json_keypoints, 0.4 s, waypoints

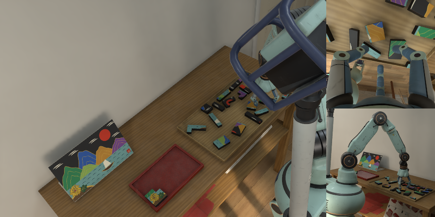R 331 -233 64, 0 1 -100, -28 -96 -1, 62, tips 0 -39 147, 34 20 147, -34 19 147. Base. Camera -226 748 1221, 56 -40 -73, -69 -71 -13
{"arm": {"points": [331.7, -234.5, 183.8, 343.1, -193.7, 64.2, 319.9, -272.3, 63.3], "thumb": [0.0, -39.1, 147.1], "index": [33.8, 19.6, 147.0], "middle": [-33.7, 19.0, 146.8]}, "base": [0.0, 0.0, 0.000]}

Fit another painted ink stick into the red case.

{"arm": {"points": [332.5, -281.9, 167.1, 344.8, -242.7, 47.1, 319.1, -320.7, 47.1], "thumb": [0.0, -39.5, 147.1], "index": [34.1, 19.7, 147.0], "middle": [-34.2, 19.5, 146.7]}, "base": [0.1, 0.1, 0.000]}
